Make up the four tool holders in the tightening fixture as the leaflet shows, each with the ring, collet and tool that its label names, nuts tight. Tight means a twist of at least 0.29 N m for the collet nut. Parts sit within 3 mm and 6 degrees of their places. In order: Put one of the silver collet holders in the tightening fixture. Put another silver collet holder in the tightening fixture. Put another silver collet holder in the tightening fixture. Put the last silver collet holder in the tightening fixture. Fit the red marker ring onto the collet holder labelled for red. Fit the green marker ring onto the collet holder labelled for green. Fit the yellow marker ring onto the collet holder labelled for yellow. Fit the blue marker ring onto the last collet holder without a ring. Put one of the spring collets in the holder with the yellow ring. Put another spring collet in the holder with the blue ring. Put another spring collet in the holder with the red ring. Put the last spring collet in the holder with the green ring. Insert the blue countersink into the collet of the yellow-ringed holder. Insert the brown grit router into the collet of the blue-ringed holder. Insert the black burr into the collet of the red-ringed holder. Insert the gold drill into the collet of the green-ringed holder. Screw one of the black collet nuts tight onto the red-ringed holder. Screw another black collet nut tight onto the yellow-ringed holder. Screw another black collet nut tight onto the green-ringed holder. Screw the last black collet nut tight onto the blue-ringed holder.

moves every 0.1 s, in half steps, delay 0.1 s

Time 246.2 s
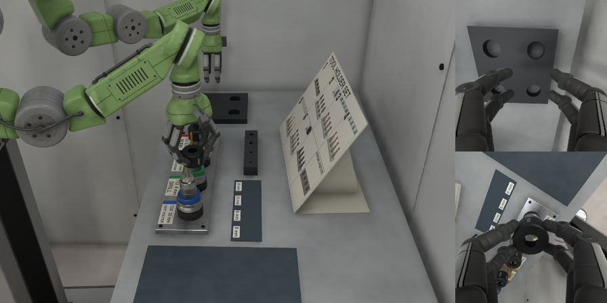C534 R477648473501600500413500451030t519477645i518523645m482522645r482477645e406613457 L483673634499600500504500600051t518534647i518466647m482466647r482534646e424610585

hold
hold
R491500509500490500500
R485502520498478500500
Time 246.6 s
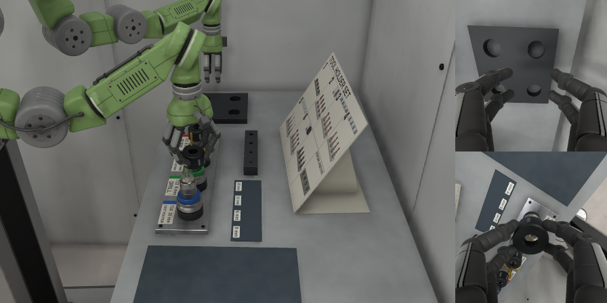C534 R477648472500600500413500451030t519477645i518523645m482522645r482477645e406613457 L483673634499600500504500600051t518534647i518466647m482466647r482534646e424610585

R480502529498464500500
R476502535500458500500
R476504533502460500500
R481502525502468500500
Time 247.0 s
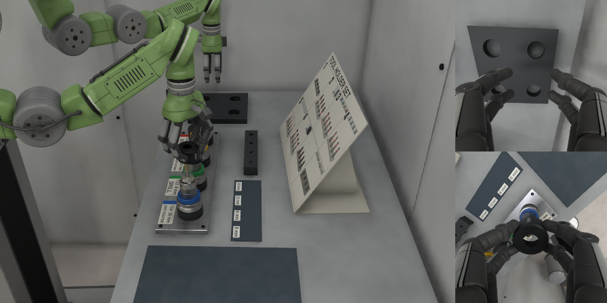C534 R473649479500600499428500430030t519477645i518523645m482522645r482477645e404614458 L483673634499600500504500600051t518534647i518466647m482466647r482534646e424610585

R489500511500482500500
hold
R498498498
R498498498
R498502498
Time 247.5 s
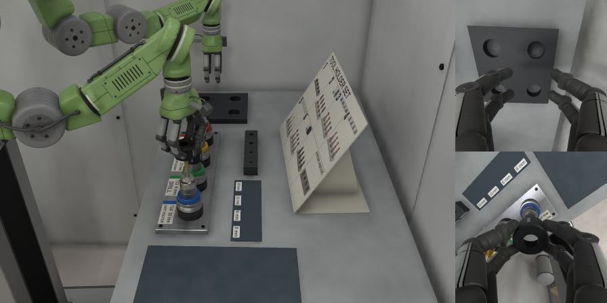C534 R471649482500600499437500423030t519477645i518523645m482522645r482477645e403615459 L483673634499600500504500600051t518534647i518466647m482466647r482534646e424610585

R496516499502496500500
R494532499502488500500
R494550499500482500500e494538499 Le502498502
R498562498500476500500
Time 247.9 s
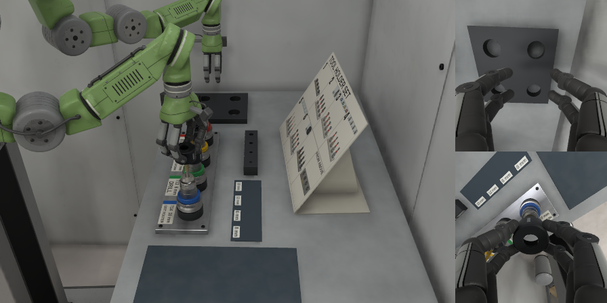C534 R471654482500600500441500419030t519477645i518523645m482522645r482477645e402620458 L483673634499600500504500600051t518534647i518466647m482466647r482534646e424610585

R498564498500478500500
R498556498500482498500
R498546498500490498500
R498536498502504500500
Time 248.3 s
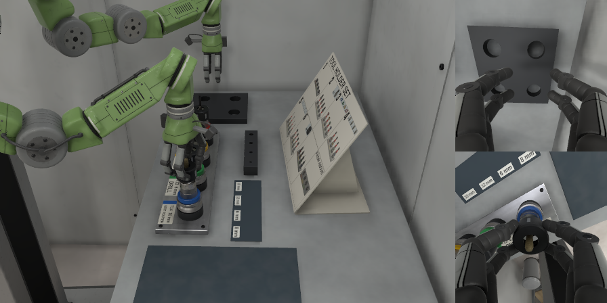C534 R471666482500600500453500412030t519477645i518523645m482522645r482477645e402628458 L483673634499600500504500600051t518534647i518466647m482466647r482534646e424610585

R496522497500548500500i501466485m501467485r501533485
R497506496500594500500i501466485m501467485r501533485
R495504495500618500500i501467484m501467485r501533484
R497504494500624500500i501467484m501467485r501533484
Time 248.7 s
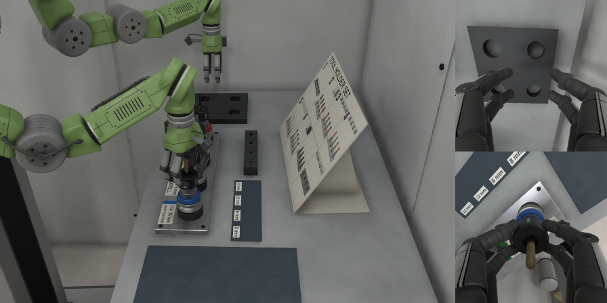C534 R471670483500600500420500440030t520477645i518522645m482522645r482477645e400628458 L483673634499600500504500600051t518534647i518466647m482466647r482534646e424610585

R497504496500624500500i501467485m501468486r501533485
R497504494500624502500i501467485m501467486r501533485
R497504494500622502500i501467485m501467486r501533485
R497504494500622500500i501467485m501467485r501533485
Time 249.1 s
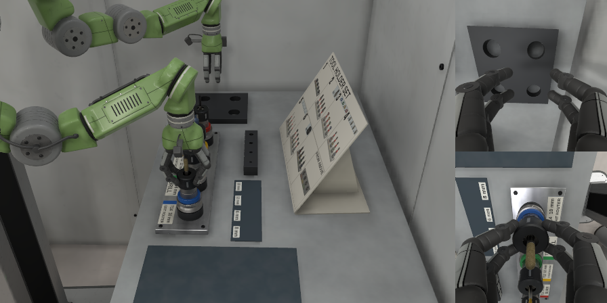C534 R471670483500600500403500524030t520477645i518523645m482522645r482477645e400623457 L483673634499600500504500600051t518534647i518466647m482466647r482534646e424610585

R495504495500624500500i501467485m501467485r501533485
R495504495500624500500i501467485m501467485r501532485e498488498
R497504494500624502500i502467485m502468485r502532485
R495504495500624502500i502467485m502468485r502532485
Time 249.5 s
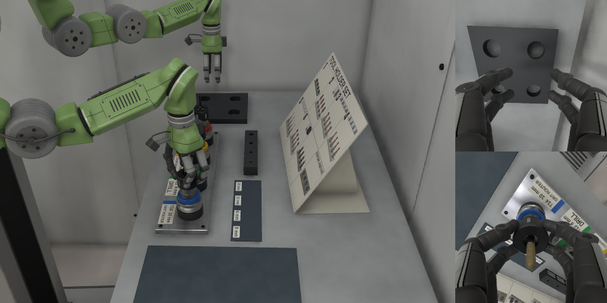C534 R471671483501600500447500585030t520477645i518523645m482522645r482477645e399620457 L483673634499600500504500600051t518534647i518466647m482466647r482534646e424610585

R495504493500624500500t498523490i502467485m502468485r502532485
R495504495500624500500i502467485m502468485r502532485
R495504495500622502500i502467485m502467485r502532485
R495504495500622502500t499524490i502466485m502467485r502533485
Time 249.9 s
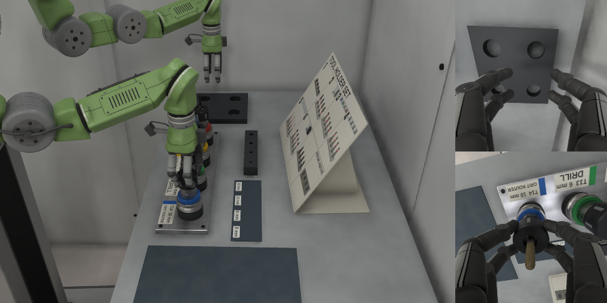C534 R471671483501600500533500594030t519477645i518523645m482523645r482478645e398616457 L483673634499600500504500600051t518534647i518466647m482466647r482534646e424610585

R493504493500624500500i502466484m502466484r502533484
R493504495500624500500i502466484m502466484r502533484
R493504495500624500500i502466485m502467485r502532485
R495504495500624502500i502466485m502467485r502532485
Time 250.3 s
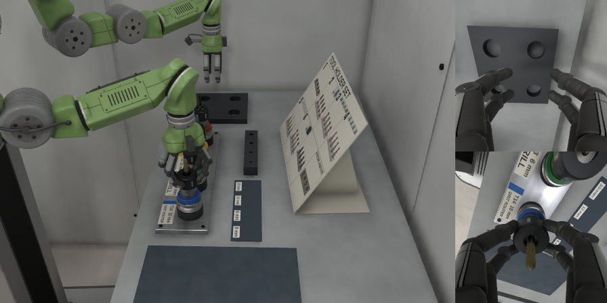C534 R471671483501600500594499535030t519477645i518523645m482523645r482478645e398614457 L483673634499600500504500600051t518534647i518466647m482466647r482534646e424610585

R495504495500622502500i502466485m502467485r502532485
R493504495500622500500i502466485m502467485r502532485
R493504495500624500500i502467485m502467485r502532485
R496504497500624502500i502467485m502467485r502532485
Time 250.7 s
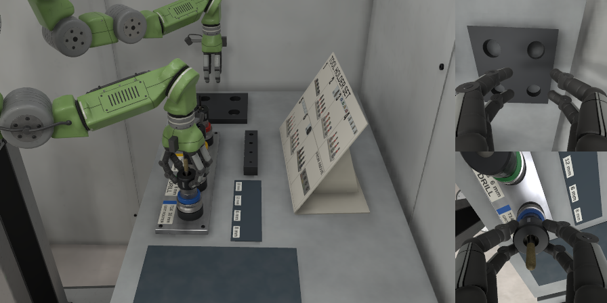C534 R471671482501600500586500450031t519477645i518523646m482522645r482478645e398614457 L483673634499600500504500600051t518534647i518466647m482466647r482534646e424610585

R496504497500624502500i502467485m502467485r502532485
R496506497500616500500t499518493i501474490m501475490r501525490
R495506495500582500500t500506498i500491498m500491498r500509498
R495506495500544502500t500499500i500501500m500500501r500500501
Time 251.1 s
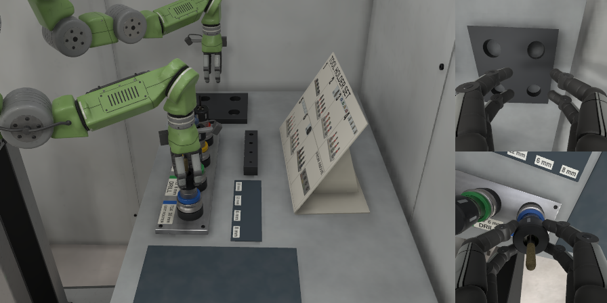C534 R471671483501600500510500400031t519476645i518523646m482523645r482477645e398614457 L483673634499600500504500600051t518534647i518466647m482466647r482534646e424610585

Rt500499500m500501500r500499500
Rt500499500i500502500m500502500
R497504496498502500500t500499500i500502500m500502499r500499499
Rt500498500i500504500m500504500r500498500
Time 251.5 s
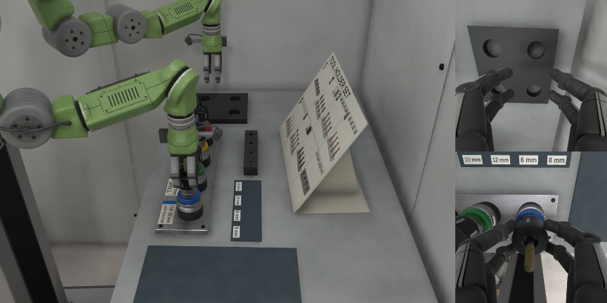C534 R471671482500600500498500400036t519473646i518525646m482524646r482474646e398614457 L483673634499600500504500600051t518534647i518466647m482466647r482534646e424610585

Rt500498500m500503500r500498500
Rt500498500i500502500r500498500
hold
R498498498502474500500r500500499
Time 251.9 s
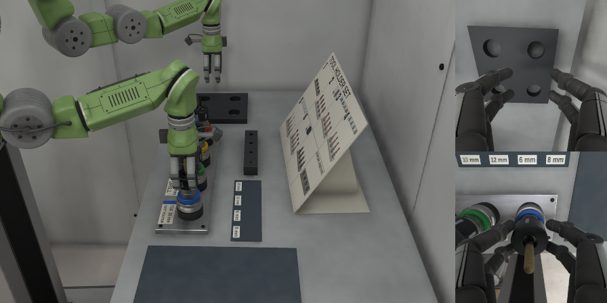C534 R471672482500600499497499400042t519471646i518529646m482528646r482472646e398614457 L483673634499600500504500600051t518534647i518466647m482466647r482534646e424610585

R498498498502428500500i500501500m500502500r500499500
R498498498500396500500i500502501m500503501r500498501
R498500498500384500500t499499501
R498500498500382500500r500498501
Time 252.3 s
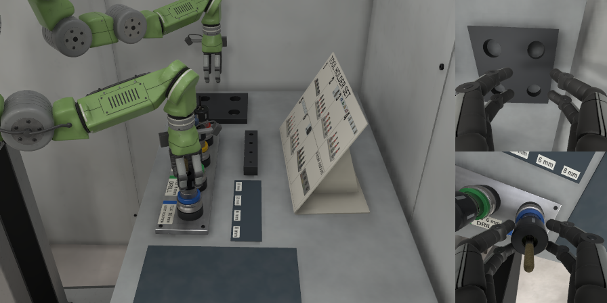C534 R471671482500600500540500409043t519470646i518529646m482529646r482471646e398616457 L483673634499600500504500600051t518534647i518466647m482466647r482534646e424610585

R498500498500382500500i500501500m500501500
R498500498500380500500
R497500496500382500500
R498498498500382500500
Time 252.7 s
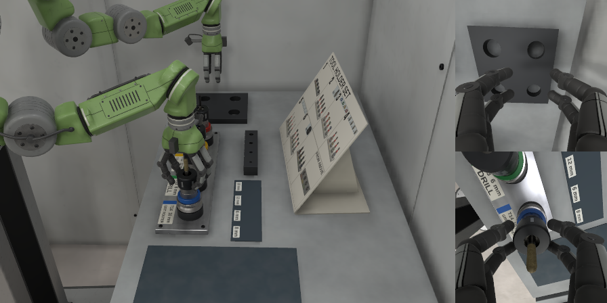C534 R471672482500600500596500472046t518469647i518531647m482531646r482469646e399619457 L483673634499600500504500600051t518534647i518466647m482466647r482534646e424610585

R498498498500382500500
R498500498500382500500
R498500498500382500500
R497500496500382500500
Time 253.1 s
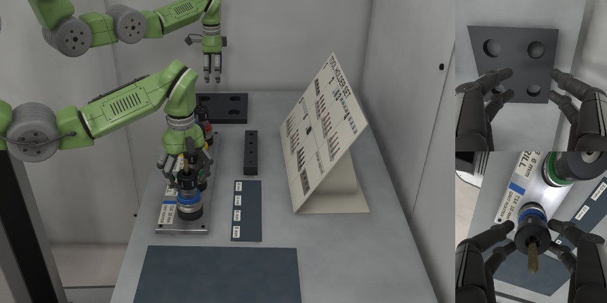C534 R471672482500600500584500555046t518469647i518531647m482531646r482469647e399623457 L483673634499600500504500600051t518534647i518466647m482466647r482534646e424610585

R498498498500382500500
R498498498500382500500
R498500498500382500500
R500500498500382500500
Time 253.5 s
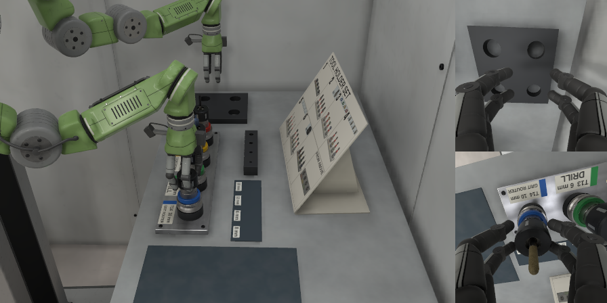C534 R471671482500600500512500599046t518469647i518531647m482531646r482469647e400626457 L483673634499600500504500600051t518534647i518466647m482466647r482534646e424610585

R498500498500382500500
R498498498500382500500
R498498498500382500500
R498500498500382498500e504508501
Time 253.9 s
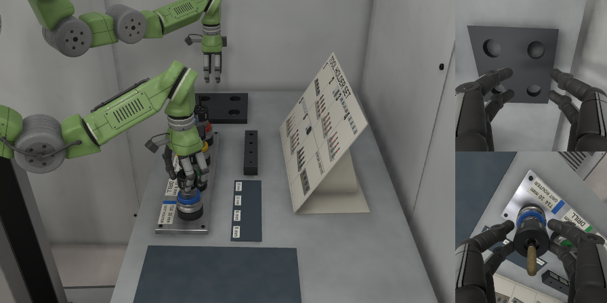C534 R471672482500600500432500574046t518469647i518531647m482531646r482469647e401630458 L483673634499600500504500600051t518534647i518466647m482466647r482534646e424610585

R498500498500382498500e502502500
R497500496500382500500e502500500
R498498498500382500500e504498501
R498498498500382500500t500505500i500495500m500495500r500505500e502498500
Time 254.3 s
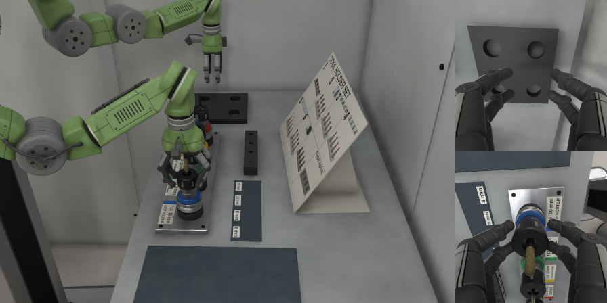C534 R471672482500600500400500496046t518469647i518531647m482531646r482469647e401631458 L483673634499600500504500600051t518534647i518466647m482466647r482534646e424610585

R498500498500380498500
R498500498500406498500t500505500i500495500r500505500
R498500498500454500500t500499500i500495500m500495500r500499500
R498498498500488500500t500499500i500495500m500495500r500499500
